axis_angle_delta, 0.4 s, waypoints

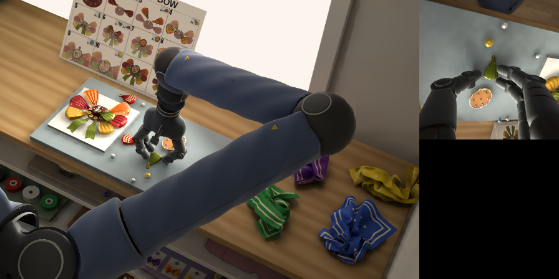R 627 -137 44, 0 14 -99, -10 99 14, 30, tips 0 -27 177, 15 26 178, -15 25 179. Camera -436 -730 1416, 63 27 -73, 47 -88 8

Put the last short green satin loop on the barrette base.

position: 0.0 0.0 -0.1; rotation: 0.17 0.14 0.98 0.4; gripper: 2.0; thumb: 0.0 0.5 0.0; index: 0.0 -0.5 0.0; middle: 0.0 -0.6 0.0
